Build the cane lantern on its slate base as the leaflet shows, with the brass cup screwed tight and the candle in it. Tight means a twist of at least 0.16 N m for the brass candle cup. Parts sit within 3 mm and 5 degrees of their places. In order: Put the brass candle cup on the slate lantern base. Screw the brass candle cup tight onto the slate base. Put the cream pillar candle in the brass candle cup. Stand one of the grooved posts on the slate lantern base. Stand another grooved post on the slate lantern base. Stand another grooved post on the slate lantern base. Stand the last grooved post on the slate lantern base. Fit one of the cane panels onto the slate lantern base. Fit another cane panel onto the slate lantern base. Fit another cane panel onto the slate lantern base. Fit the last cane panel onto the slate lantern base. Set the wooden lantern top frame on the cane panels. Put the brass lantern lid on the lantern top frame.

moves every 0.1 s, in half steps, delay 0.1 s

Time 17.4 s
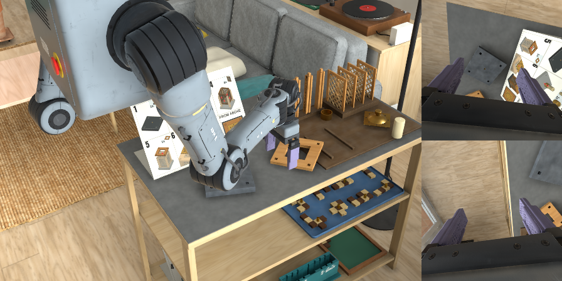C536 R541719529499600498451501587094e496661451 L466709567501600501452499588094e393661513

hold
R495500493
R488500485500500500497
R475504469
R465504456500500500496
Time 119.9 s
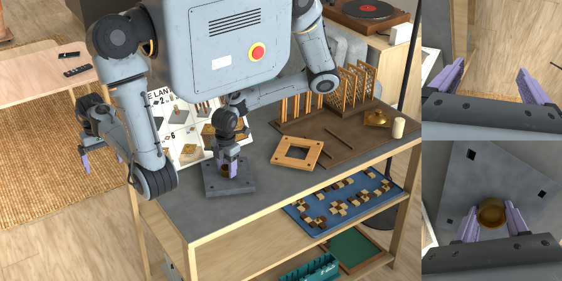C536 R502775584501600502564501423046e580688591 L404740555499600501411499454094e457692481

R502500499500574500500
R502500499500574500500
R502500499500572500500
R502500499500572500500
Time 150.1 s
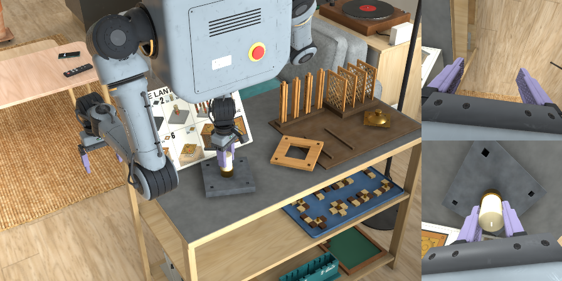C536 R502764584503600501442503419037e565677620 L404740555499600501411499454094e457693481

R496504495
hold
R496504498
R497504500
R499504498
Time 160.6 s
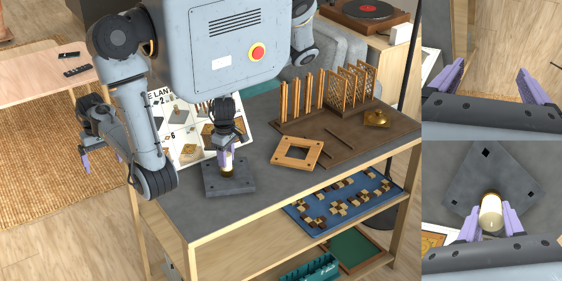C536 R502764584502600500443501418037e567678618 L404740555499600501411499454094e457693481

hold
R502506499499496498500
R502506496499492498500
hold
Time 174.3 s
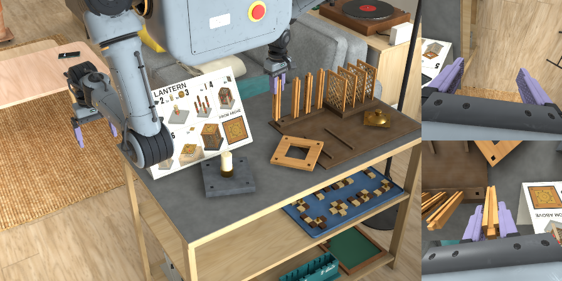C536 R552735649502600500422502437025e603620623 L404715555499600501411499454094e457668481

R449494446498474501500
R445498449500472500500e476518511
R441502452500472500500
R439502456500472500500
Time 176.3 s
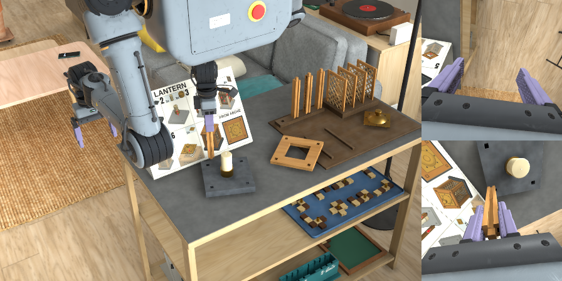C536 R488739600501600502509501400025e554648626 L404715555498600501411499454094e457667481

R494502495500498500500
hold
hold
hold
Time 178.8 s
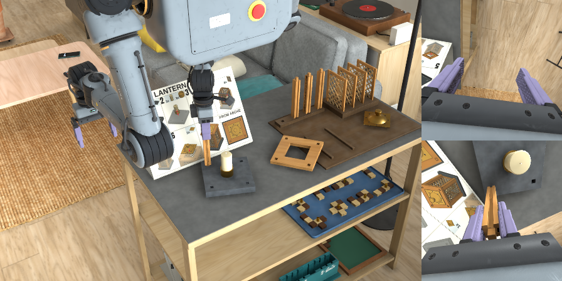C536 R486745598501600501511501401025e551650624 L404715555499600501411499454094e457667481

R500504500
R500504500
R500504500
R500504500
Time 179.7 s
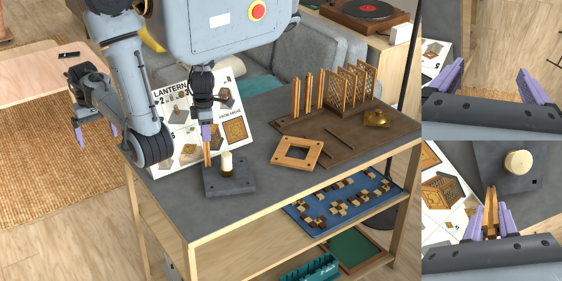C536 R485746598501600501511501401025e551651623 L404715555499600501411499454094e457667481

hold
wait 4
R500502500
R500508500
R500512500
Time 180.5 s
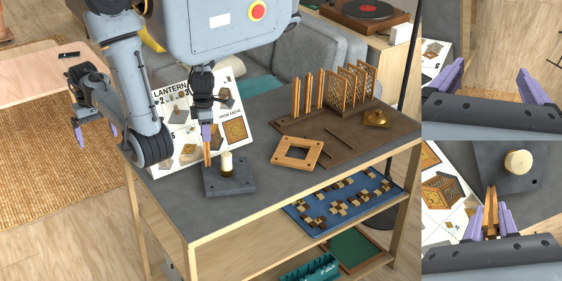C536 R485746598501600501511501401025e551651623 L404715555499600501411499454094e457667481

R500516500
R502516499
R503516498
hold
hold
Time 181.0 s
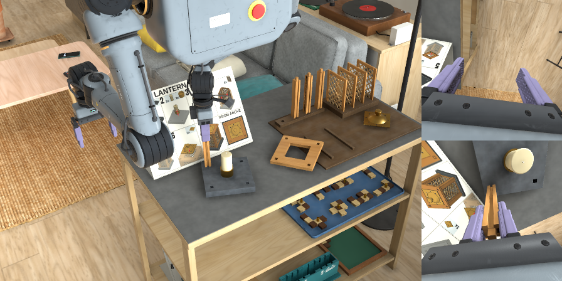C536 R485746598500600501512501401025e551651623 L404715555499600501411499454094e457667481

R504518499
hold
hold
R506516498
hold
hold
R504518499
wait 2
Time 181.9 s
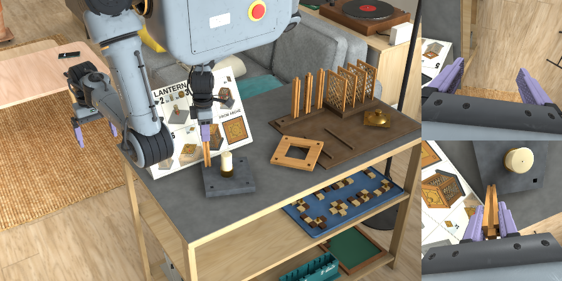C536 R485746598500600501512501401025e551651623 L404715555499600501411499454094e457667481

R508516497502502499500
hold
R509514498500502497500
hold
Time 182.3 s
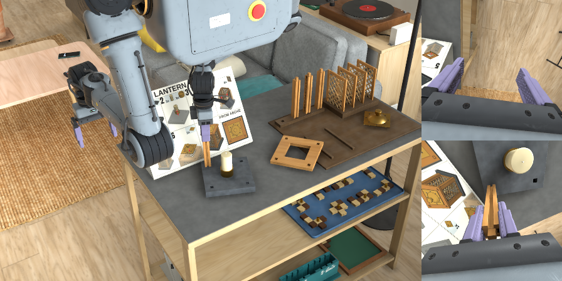C536 R485746598500600501511501401025e552651623 L404715555499600501411499454094e457667481

R509512498
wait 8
R506508498
R506506498
R506502498
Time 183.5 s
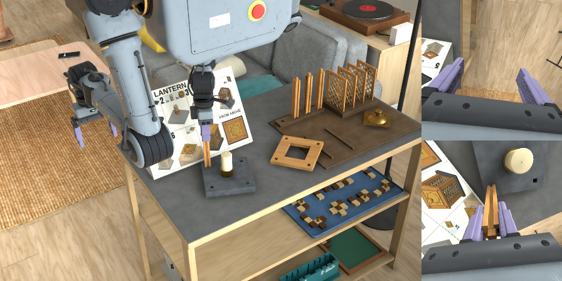C536 R485746598500600501511501401025e552651623 L404715555499600501411499454094e457667481

R506500498
R503498498
R502496499
R502496499
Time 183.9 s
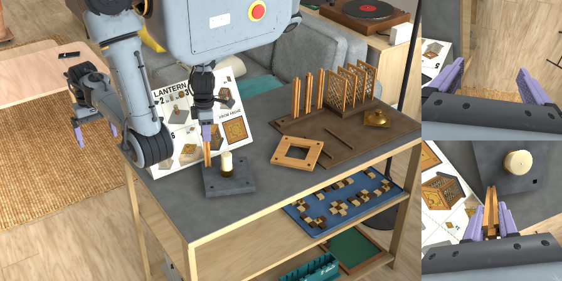C536 R486746598500600502511502401025e552651623 L404715555499600501411499454094e457667481

hold
R502498499
hold
hold
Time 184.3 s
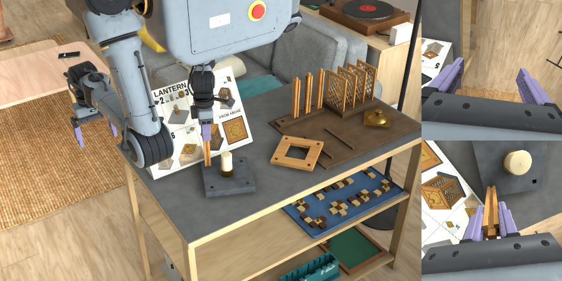C536 R486746598500600502511502401025e552651623 L404715555499600501411499454094e457667481

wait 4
R500502500
R501504502
R501504502499500498500
R501504502
R500504500
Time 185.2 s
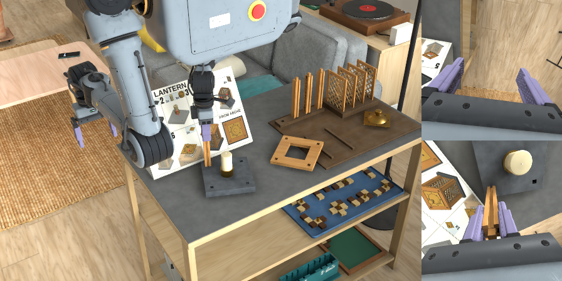C536 R486746598501600501511501401025e552651623 L404715555499600501411499454094e457667481

R500504500
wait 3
R500500500
hold
hold
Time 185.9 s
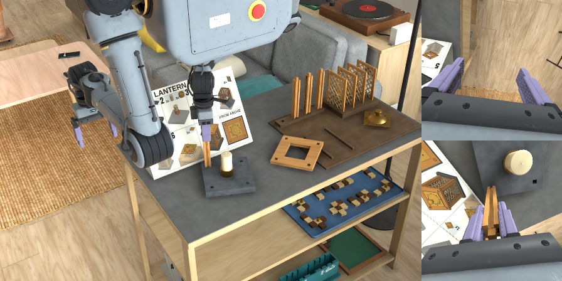C536 R486746598501600501511501401025e552651623 L404715555499600501411499454094e457667481

hold
R500500500500500500517
hold
hold
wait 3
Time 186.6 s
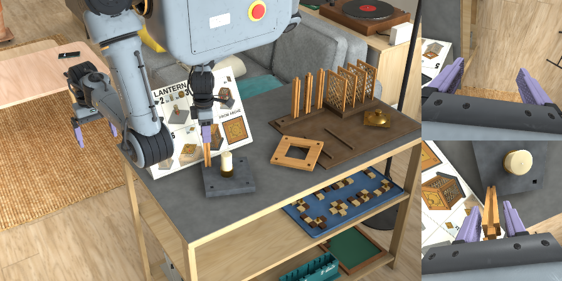C536 R486746598501600501511501401042e552651623 L404715555499600501411499454094e457667481

hold
hold
hold
hold
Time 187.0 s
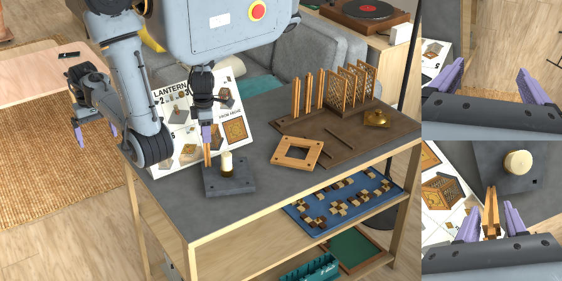C536 R486746598501600501511501401042e551651623 L404715555499600501411499454094e457667481

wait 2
R500498500
R500490500
R501476502500500500503
R500456503
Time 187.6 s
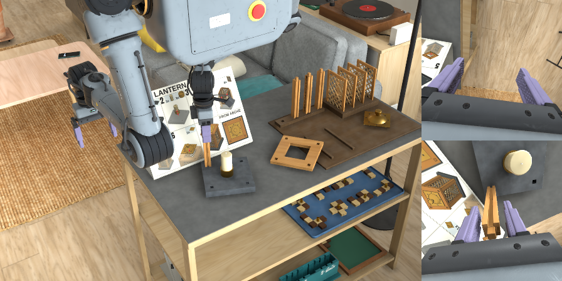C536 R486745598501600501511501401042e552651623 L404715555499600501411499454094e457667481

R500440503
R500428503500500500494e484468532
R505426504e478450547
R525444519500510497500e498444547
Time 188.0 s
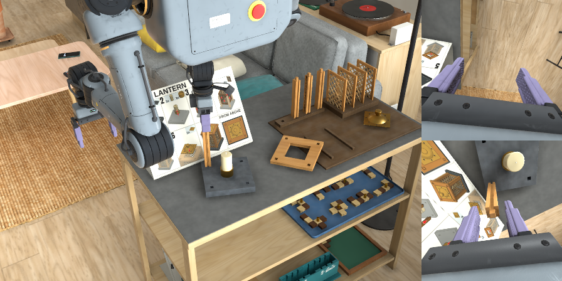C536 R486733598501600501511501401045e551647628 L404715555499600501411499454094e457667481

R546468533499520498504e526442543
R560486545499526498500e554446534
R565494551500530500500
R566498553500530500500
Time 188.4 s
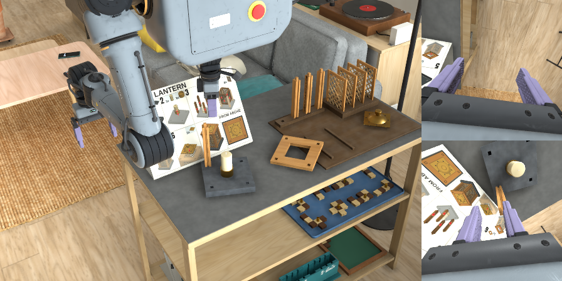C536 R495724605502600501498501400039e556635637 L404715555499600501411499454094e457667481

R571500554500530500500
R570500555500530500500
R570500555500530500503
R568498556500530500500e568462490
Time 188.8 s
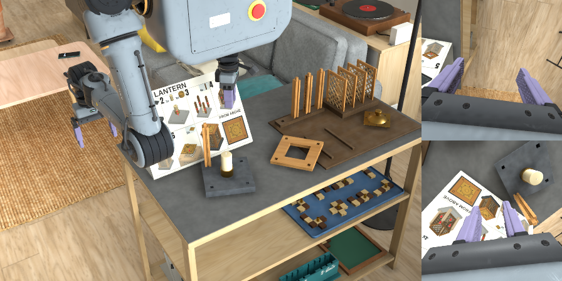C536 R510724617502600501475501403039e575628636 L404715555499600501411499454094e457667481

R570498555500530500500
R568500556500530500500
R570500555500530500503
R570498555500528500495
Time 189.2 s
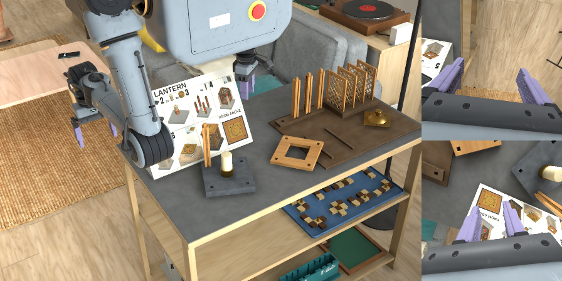C536 R525724629502600500453501412042e590620633 L404715555499600501411499454094e457667481

R570498555500528500500
R567500554500530500500
R567500554500530500504
R569500553500530500500
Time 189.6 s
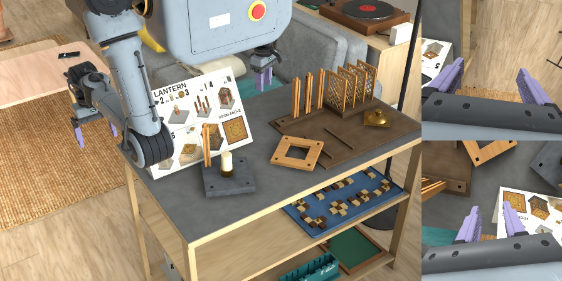C536 R541723641502600500434501425037e601614628 L404715555499600501411499454094e457667481

R570500555502530499500
R568500556502530499500
R567500554500528500500
R565504556500520500500e508484497
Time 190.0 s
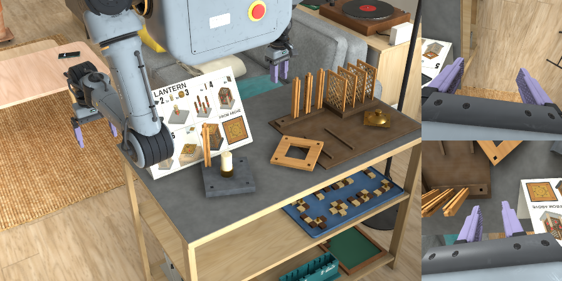C536 R556723653503600499418502442036e606609625 L404715555499600501411499454094e457667481

R561508557500512500500
R551510554
R541510544
R528506529
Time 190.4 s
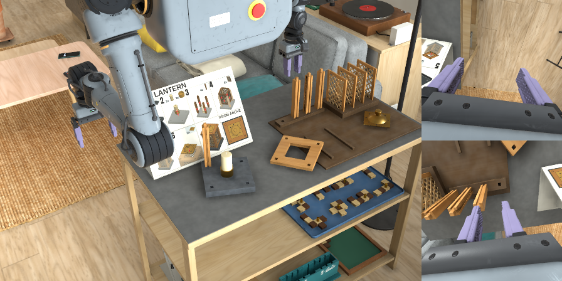C536 R570725666502600499413501451036e607608625 L404715555499600501411499454094e457667481

R518502517
R509500508
hold
hold
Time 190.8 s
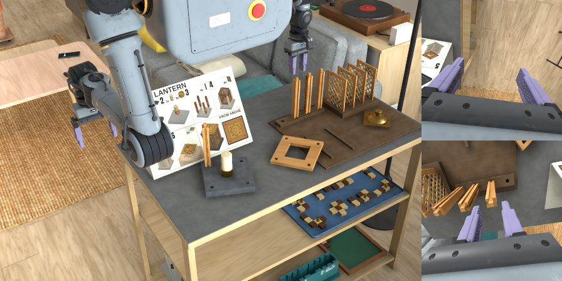C536 R574726670502600499413501451036e606608625 L404715555499600501411499454094e457667481

hold
R500508500
R500516500501500502500
R500526500
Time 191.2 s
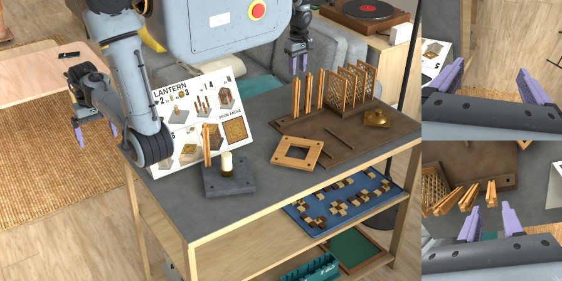C536 R574727670502600499413501451036e606609625 L404715555499600501411499454094e457667481

R503534500
R501542502
R501546502
R499546498
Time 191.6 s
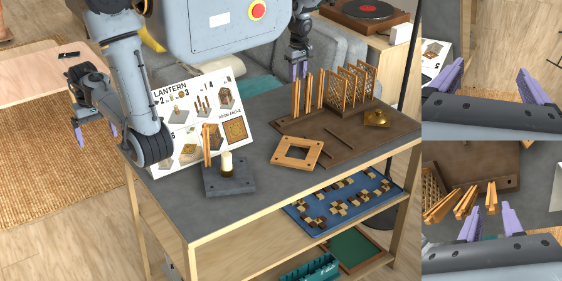C536 R575735671502600499413501451036e603613626 L404715555499600501411499454094e457667481

R499544498
R500540500
R500534500
R500524500
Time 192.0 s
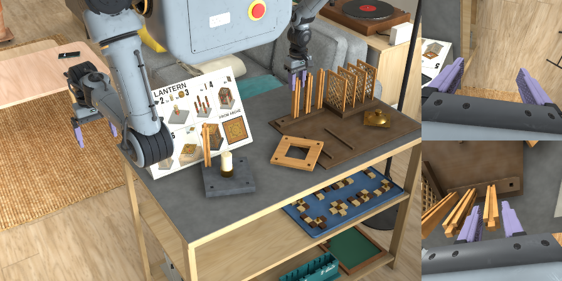C536 R575745670502600499413501451036e598619627 L404715555499600501411499454094e457667481

R501514502
hold
R500500500
R500500500500502500464
R500500500
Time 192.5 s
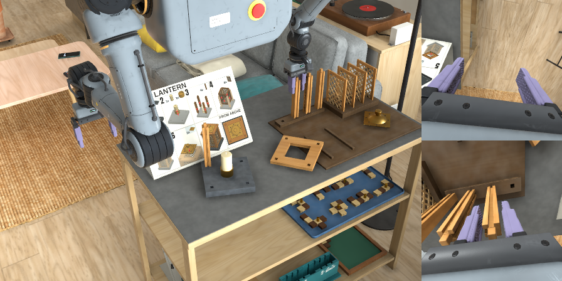C536 R575747671502600499413501451036e596622628 L404715555499600501411499454094e457667481

hold
hold
hold
hold
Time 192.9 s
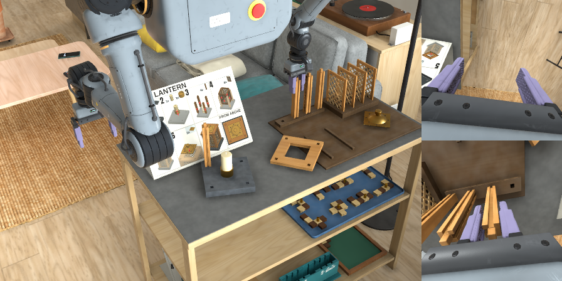C536 R575747671502600499412501452026e596622628 L404715555499600501411499454094e457667481

hold
hold
R500488500
R500472500e517476502
R501454502
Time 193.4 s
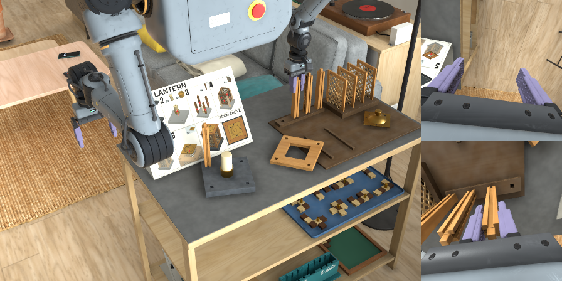C536 R574746670502600499412501452025e597621627 L404715555499600501411499454094e457667481

R499442498500498500500
R494444482500494500500
R486454463500490500500
R479472443500486500500
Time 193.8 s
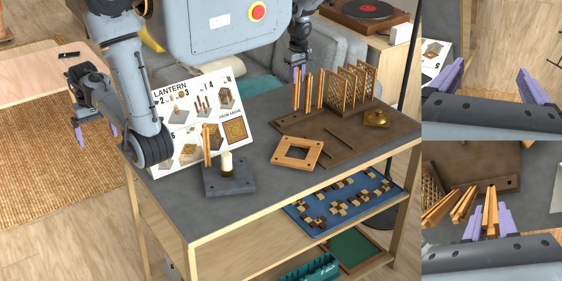C536 R574735669502600500413501450025e604613626 L404715555499600501411499454094e457668481

R472486428500484500500
R469494420498482501500
R469496420498480501500
R466498423500480500500
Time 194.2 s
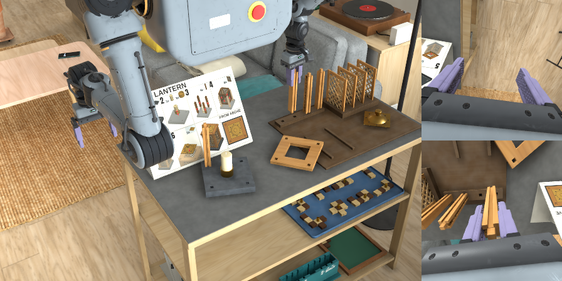C536 R568731654502600500420501440025e609609622 L404715555499600501411499454094e457668481

R463502425500480500500
R457504427498480501500
R457504427498480501500e491510505
R457504427500480500500
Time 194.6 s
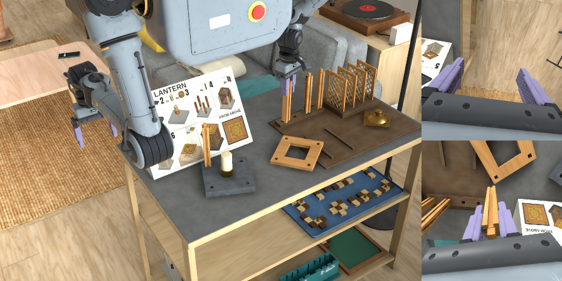C536 R560731637501600500430501428025e611609621 L404715555499600501411499454094e457668481

R457504427500480500500
R457504424500482500500
R456504426500482500500
R457504424500480500500
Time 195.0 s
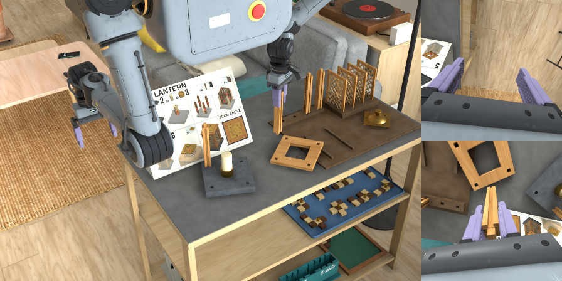C536 R550731621501600501442501419025e608613622 L404715555499600501411499454094e457667481

R457504424500480500500
R458504426500480500500e467538510
R457504427500480500500
R457504427498480501500
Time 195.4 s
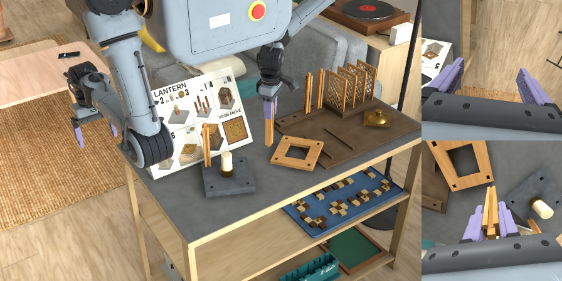C536 R541732604501600501455502411025e602621623 L404715555499600501411499454094e457667481

R457504424497480500500
R457504427499480498500
R454504430500480500500
R452502431500482500500e435556497
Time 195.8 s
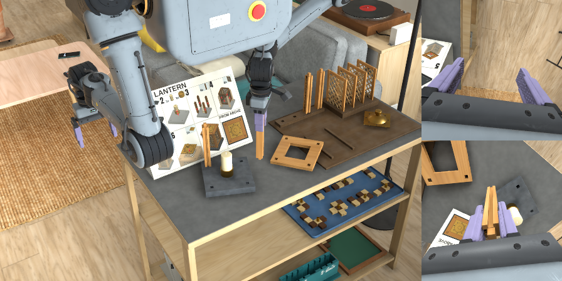C536 R531733588501600500470501405025e592633624 L404715555498600501411499454094e457667481

R446502436500482500500
R437504445500480500500
R432506451500480500500
R429506456500480500500e403554479
